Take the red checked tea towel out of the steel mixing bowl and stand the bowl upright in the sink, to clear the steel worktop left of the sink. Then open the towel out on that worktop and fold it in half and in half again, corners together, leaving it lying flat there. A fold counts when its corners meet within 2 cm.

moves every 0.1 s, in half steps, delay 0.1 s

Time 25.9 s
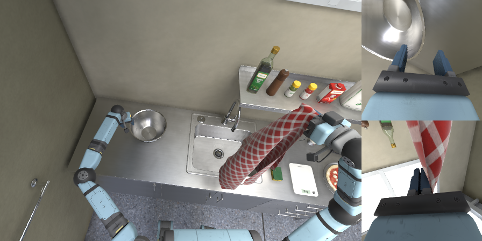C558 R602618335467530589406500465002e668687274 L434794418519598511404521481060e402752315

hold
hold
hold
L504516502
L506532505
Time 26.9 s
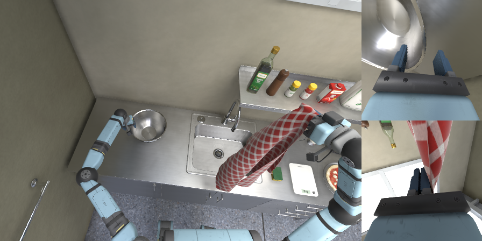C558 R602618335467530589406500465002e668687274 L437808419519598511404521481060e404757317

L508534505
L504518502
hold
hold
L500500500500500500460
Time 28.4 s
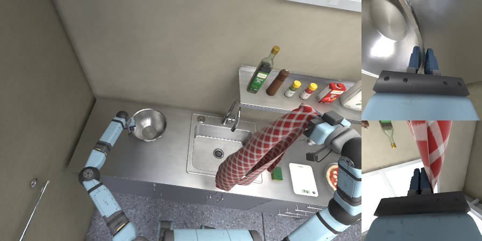C558 R601618335467531589406500465002e668687274 L438813420518598510404520480015e405759318

hold
L502494498
hold
L500494498
hold
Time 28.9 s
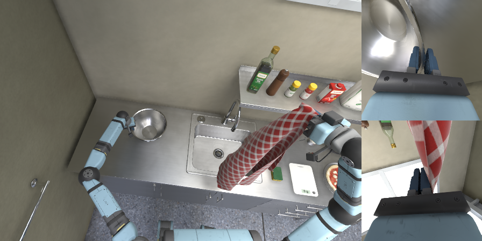C558 R601618335467531589406500465002e668687274 L438812420518598511404520480015e405759318

hold
hold
hold
hold
hold
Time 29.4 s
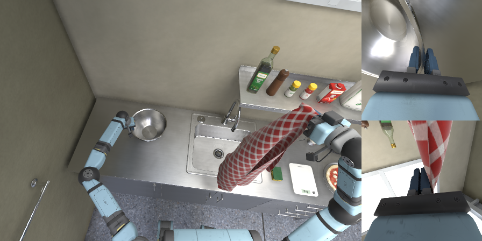C558 R601618335467531589406500465002e668687274 L438812420518598511404520480015e404759318

hold
hold
L511478493
L524460485
L553458478e495476493
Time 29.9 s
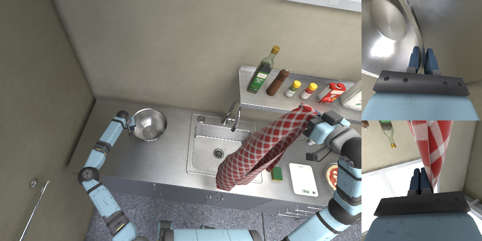C558 R601618336467531589406500465002e668687274 L439810419518598511404520480015e404758318

L580468471
R502500498 L598482469
L602494471
L604498471e519490514
L604498469e522488517
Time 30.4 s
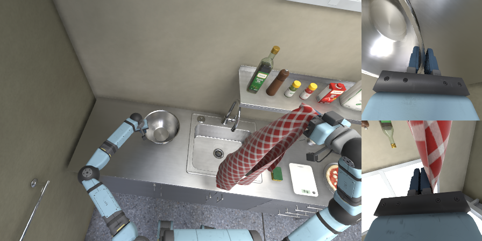C558 R601618335467531589406500465002e668687274 L463805411517598511404519480015e405754318

L604496469e526492519
L604496469e530494521
L604496469e535496526
L604498471e539494527
L604498471e543492527
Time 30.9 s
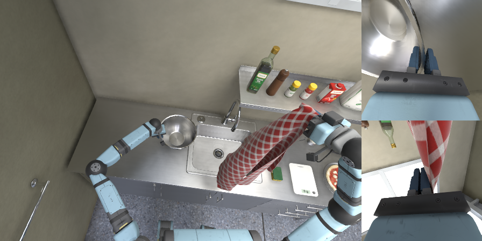C558 R601618335467531589406500465002e668687274 L492805403518598511404519480015e414751325

L604498473e549498530
L605498476e555498530
L607498480e563496531
L606498484e567494530
L606498486
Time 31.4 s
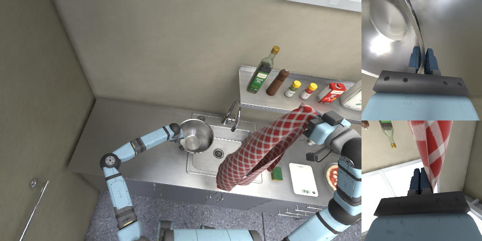C558 R602618335467531589406500465002e668687274 L524805397518598511404519480015e434749335

L606498486
L606500486e580502525
L608500486e584500522
L606500486e585502518
L604506486e585506514
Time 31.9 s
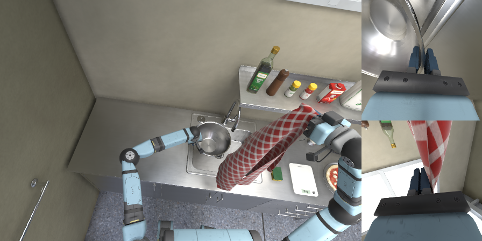C558 R602618335467531589406500465002e668687274 L554806393518598510404519480015e457749342

L600518487e587514512
L585546492e578530509
L567572497e562544505
L540592501e540552502
L520602502e524558503
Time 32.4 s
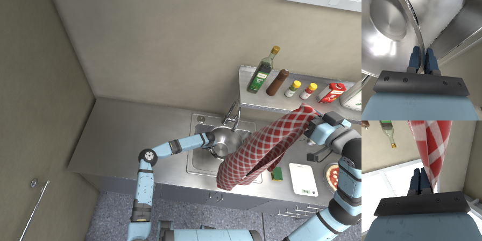C558 R602618335467531589406500465002e668687274 L575821391518598510404520480015e478758344

L511606505e518562498
L509604505e521560496
L508590503e519554496
L506574503e515546496
L502554502e512534497
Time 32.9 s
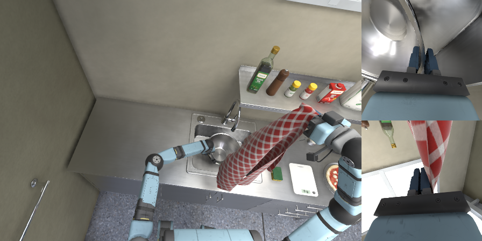C558 R602618335467531589406500465002e669687274 L578845392518598510404520480015e484771343

L500534502
L500524500
L500522498
L500512500500500496500
L500502500
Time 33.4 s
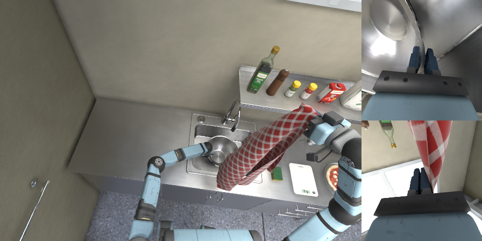C558 R602618335467531589406500465002e668687274 L578855392518598510404520480015e486777342

hold
L500496500502500496500
hold
hold
hold
hold
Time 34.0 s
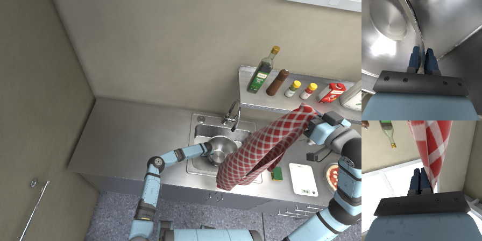C558 R602618335467531589406500465002e668687274 L578855392519598511404521480015e486778342

L500498500
L502500500
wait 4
L500500500
L500506500500500500534
hold
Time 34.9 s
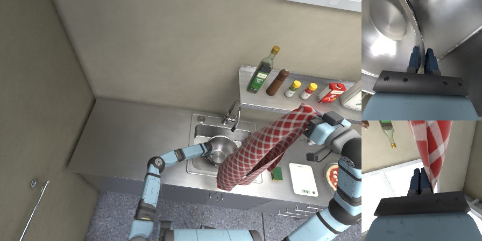C558 R602618335467531589406500465002e668687274 L578856393519598511404520480015e486778342

hold
hold
hold
hold
L498496498
L494478497
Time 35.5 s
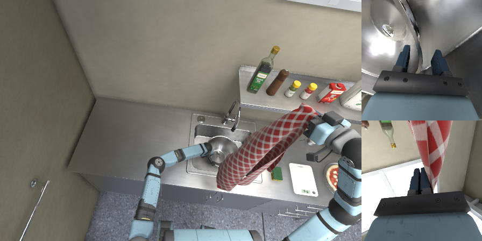C558 R602618335467530589406500465002e668687274 L578856392519598511404521480049e486779342

L491456495
L487430492e473454509
L483414490500502500500e465442508
L481410492504508500500e461442506
L479420492508518503500e465448504
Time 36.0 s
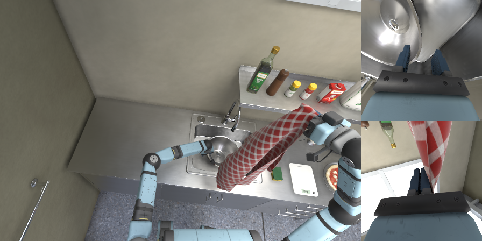C558 R602618335467530589406500465002e668687274 L575839391519597512404521482049e480769344

L479434494509526505500e468454500
L480444496511530505500e470460499
L482450498513532506500
L482452496513532506500
L480450496515532506500
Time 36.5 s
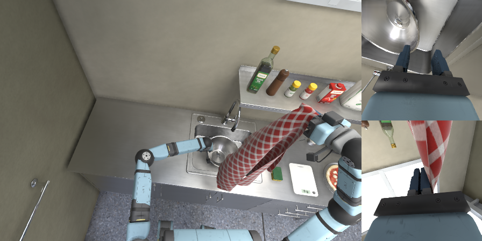C558 R602618335467530589406500465002e668687274 L569821389519596519402516513049e469755344

L480450496515532506500
L480450496513530506500
L480450496513532506500e473462493
L480452496513532506500
L483452494513532506500
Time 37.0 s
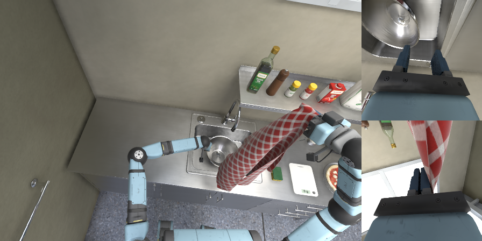C558 R602618335467530589406500465002e668687274 L563807388521594526411507544049e461746342

L481452494514530504500
L481452492512530501500
L481456490509532495500
L481456486507532489500
L482458484506532487500e447500488
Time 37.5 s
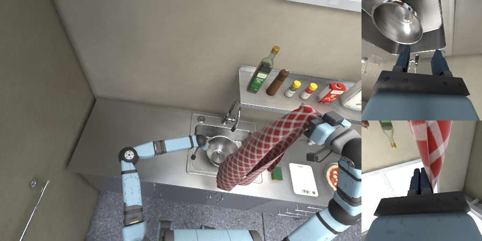C558 R602618335467530589406500465002e668687274 L559795385529591529426503567049e452742340

L482460484504532486500e447500486
L482458482504532484500
L482460482504532484500
L480460482504532486500
L480460482504532486500
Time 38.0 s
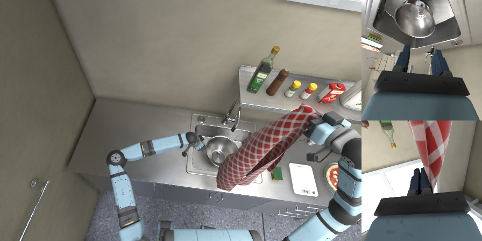C558 R602618335467530589406500465002e668687274 L554783380549584521451507587049e438744336

L482458482506532485500
L482458482506532485500
L480460482504532486500
L478458481504532486500e473516489
L480458480504532486500e475514489
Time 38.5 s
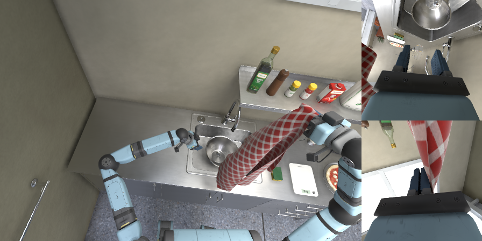C558 R602618335467530589406500465002e668687274 L548772375565576507481508598049e428750333

L480458480504532486500e479522492
L480458480504534484500e485524494
L478460481504534484500e487520494
L478460481506530487500
L480464482503528488500
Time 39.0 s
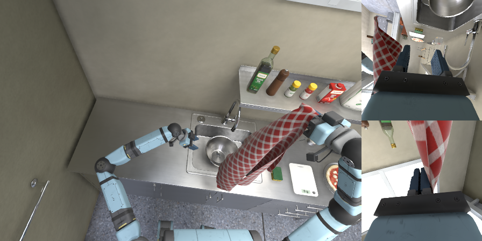C558 R601618335467531589406500465002e669687274 L541759369574566486516503599049e422756330

L486470484503524490500
L491480491503516492500
L494490495500508496500
hold
hold
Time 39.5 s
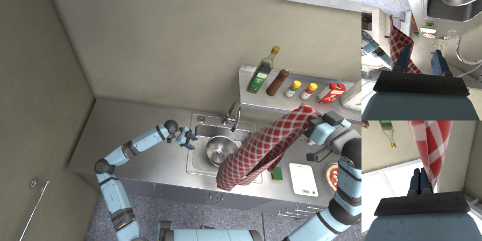C558 R602618335467531589406500465002e669687274 L539754366576562478529500596049e421758330

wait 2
R495502508500508500500 L489510487500494498500
R488504515502514500500 L477520473500488496500
R480506518504520498500 L466526466498484496500
R477508522504524498500 L462528463498482496500e442508459
R481510524502526500500 L462530462500482496500e441508455
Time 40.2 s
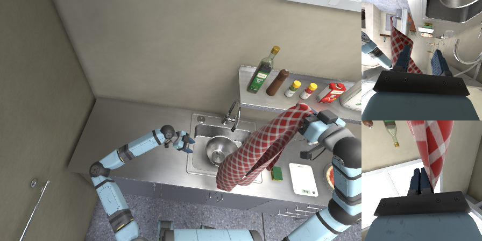C558 R599619338478529593403501476002e665685274 L534759361579560485519500598049e410761323

R483510522502526500500 L464530462501484494500e439510451
R481508522504526498500 L464530462499484494500
R481508522504526498500 L462530462498482496500
R481510524504526498500 L462530462498482496500
R481510522504526500500 L462530463498482496500
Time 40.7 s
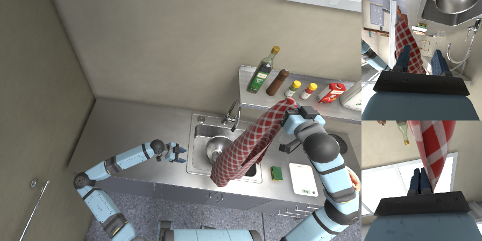C558 R594622345501526597400502501002e657681274 L523767350583556499502500600049e395764308

R481508522504526500500 L467526468500484496500
R481508522504526498500 L473520473500488496500
R481510522504526498500 L486512484
R481510522504526498500 L496504496
R481510522504524500500
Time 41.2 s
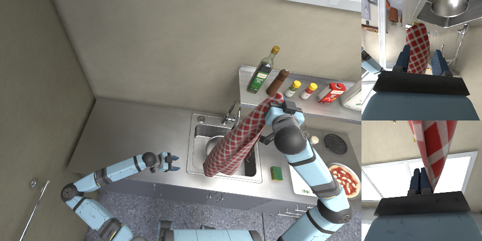C558 R589624350523523595403502523002e649677274 L517772343585553508491500600049e388765299

R481510522504524500500
R482508520504526498500
R480508520504526498500
R480510520502526498500
R480510520504526498500
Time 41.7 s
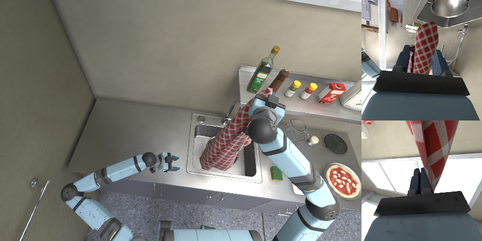C558 R583627357547519586412501548002e632674277 L517772343584553508491500600049e388765299

R480510520504526500500
R482508518504524500500
R484508516502520498500
R488506513502516498500
R493502507
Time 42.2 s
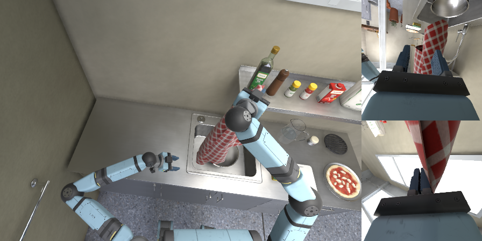C558 R579629362564516575424501565002e620674279 L517772343584553508491500600049e388765299

hold
R502500498
hold
R500500500500502500500
hold
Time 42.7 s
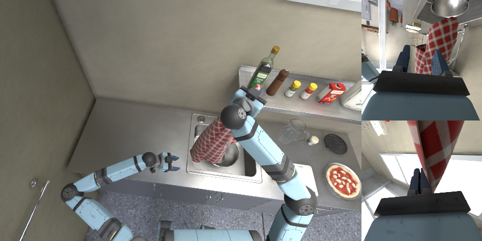C558 R578630363566516573426500567002e618674280 L517772343584553508491500600049e387765299

hold
hold
hold
hold
hold
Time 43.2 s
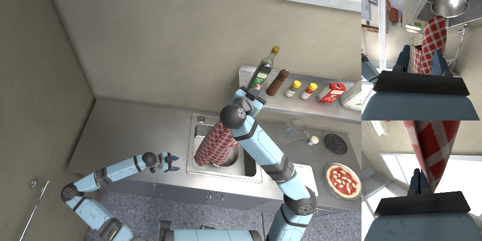C558 R578630363567516573426500568002e617674280 L517772343584553508491500600049e388765299

hold
hold
hold
hold
hold
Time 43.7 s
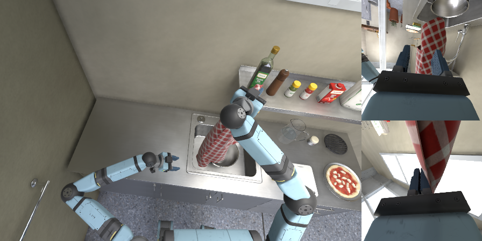C558 R578630363567516573426500568002e617674280 L517772343584553508491500600049e388765299

hold
hold
hold
hold
hold
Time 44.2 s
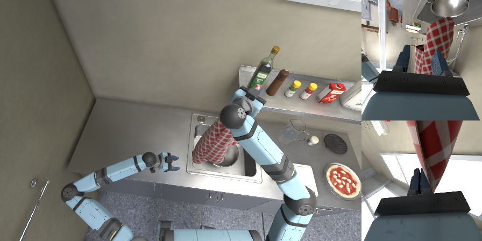C558 R578630363567516573426500568002e617674280 L517772343584553508491500600049e388765299

hold
hold
hold
hold
hold
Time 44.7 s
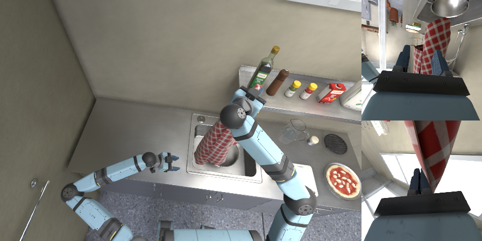C558 R578630363567516573426500568002e617674280 L517772343584553508491500600049e388765299

hold
hold
hold
hold
hold
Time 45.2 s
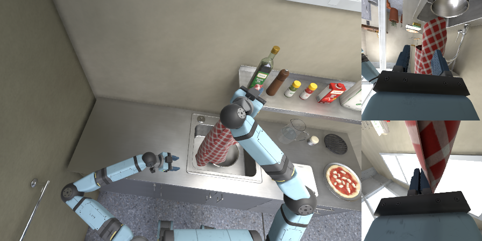C558 R578630363567516573426500568002e617674280 L517772343584553508491500600049e388765299

hold
hold
hold
hold
hold
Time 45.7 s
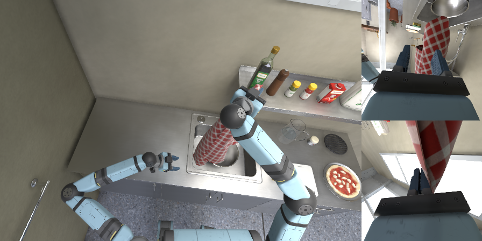C558 R578630363567516573426500568002e617674280 L517772343584553508491500600049e388765299

hold
hold
hold
hold
hold
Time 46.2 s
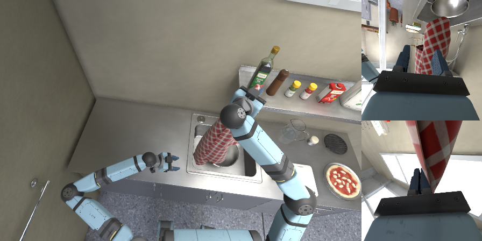C558 R578630363567516573426500568002e617674280 L517772343584553508491500600049e388765299

hold
hold
hold
hold
hold
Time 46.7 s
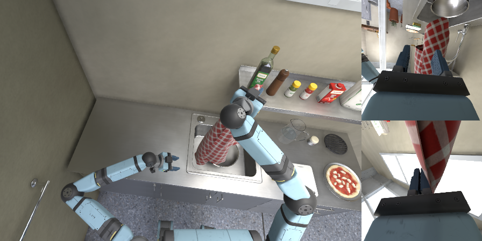C558 R578630363567516573426500568002e617674280 L517772343584553508491500600049e388765299

L520502498501496494495
L544504499503490488500
L569506498504486482500e530498538
L585506497505484476500e541494549
L589506496507482475500e546506554
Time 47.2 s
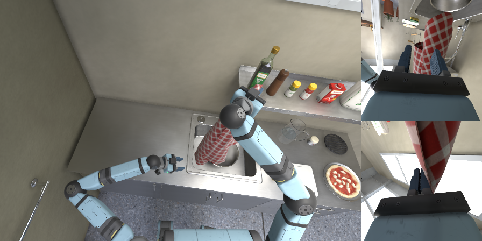C558 R578629363567515573426500568002e617674280 L526773343588546514485499599044e391765304

L585506494507484475500e554550554
L585504492507484475500e570596556
L587506494505484474500e587628552
L577504499505484476500e586622538
L556502500504486480500
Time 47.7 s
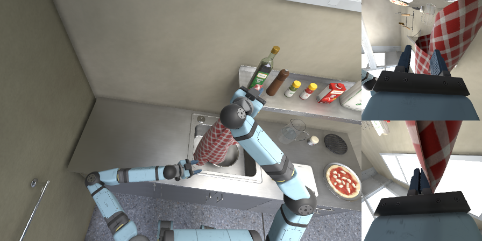C558 R578630363567516573426500568002e617674280 L550775341593524530470499595044e409783320

L532500498503492488500
L512500499
L502500500500498498500
L500500500
hold
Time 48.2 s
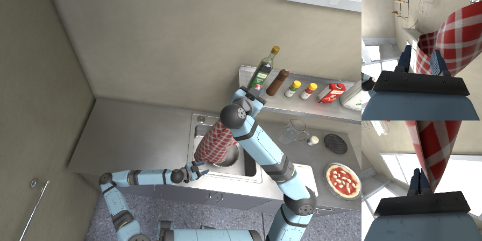C558 R578630363567516573426500568002e617674280 L558775341592514536463500593044e419797322

hold
hold
hold
hold
hold
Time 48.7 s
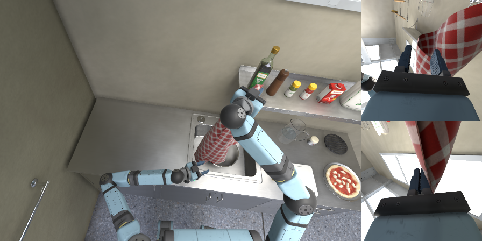C558 R578630363567516573426500568002e617674280 L558775341592514536463500593044e419797322

hold
hold
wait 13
L498500500500502500500
L484496498500508500500
L468492496500514500500
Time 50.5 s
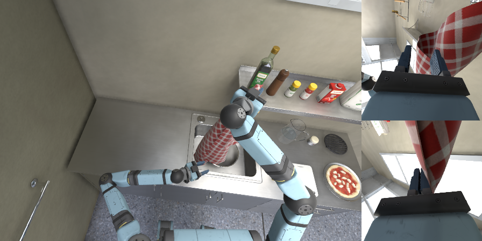C558 R578630363567516573426500568002e617674280 L557775341593514534466500594044e417795322

L458490497500520500500
L454488497500524502500e434400476
L458488499500524502485e444388478
L472490501500520500500e464402484
L483492506500512500500e485420492
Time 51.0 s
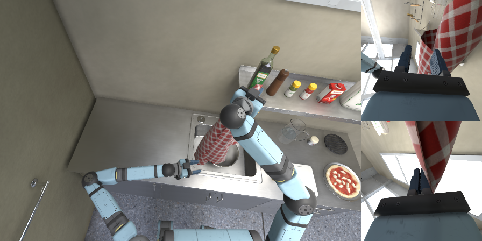C558 R578629363567515573426500568002e617674280 L546772341598514515485500599034e403770316

L489494511500508500500e494470495
R500500500 L491494511500508500500e495538493
L489494509500512500500e499578492
L490492515500518500500e512588497
L493490525500524500500
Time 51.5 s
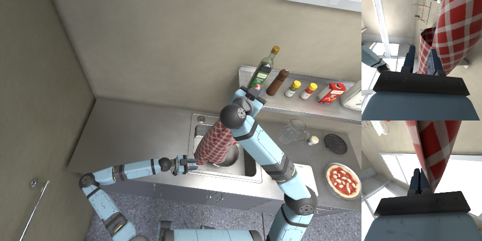C558 R578630363567516573426500568002e617674280 L543771343599515506494500600029e401774314

L495488530500526500500
L497486530500526498500
L497486530500526498500
L497488530500526500500
L497492524500522500500
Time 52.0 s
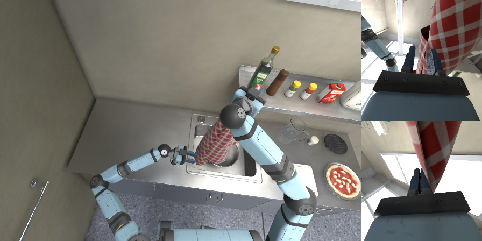C558 R578629363567516573426500568002e617674280 L542767351597514482519500598029e410790318

L498494518500516500500
L499494510500508500500
hold
hold
hold
hold
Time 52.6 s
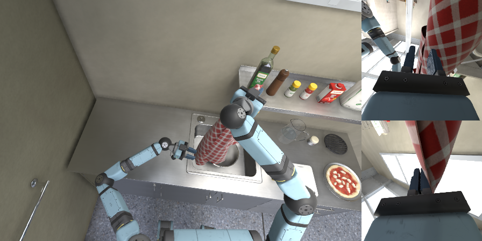C558 R578630363567516573426500568002e617674280 L541766355595514472529500596029e415792321

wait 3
R500488500 L501500494498496496500
R500478500 L503500488499490490500
R498474498 L504498480498482484500e478520477
R498474498 L505498472497478477500e475526471
R500474498 L505496470497478475500
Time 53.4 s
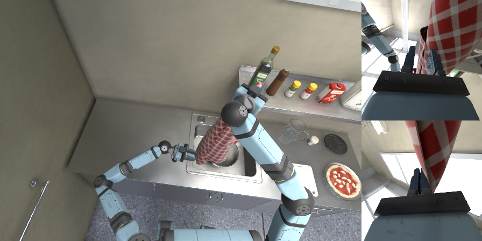C558 R578626363567516573426500568002e614674280 L542765352598507479521499598029e413795318

R500474500 L505496470497476475500
R500474500 L507498473497476475500
R498476500 L507498475497476475500
R500486500 L510498479493484473500
L518500484487494470500
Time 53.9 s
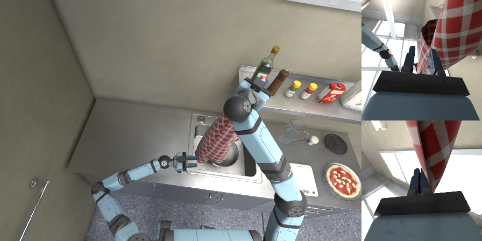C558 R578618363567516573426500568002e606674278 L544764344598481504497501600029e410808310

L525502491483500470500
L527502497483502472500
L526502499483502472500
L527500497481504470500e587596463
L527502497481504470500e594592456
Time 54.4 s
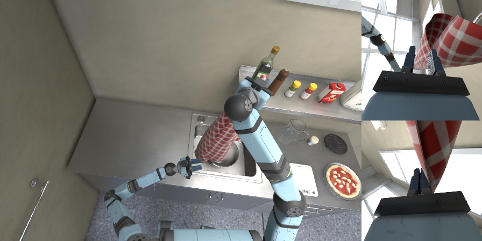C558 R578618363567516573426500568002e607674278 L550765342590458508498515599029e425829304

L526502499481502470500e601588447
L527502497481502470500e612584438
L527502497481504470500e621578429
L524502499483504470500e621566427
L524502501483502472500e613548430
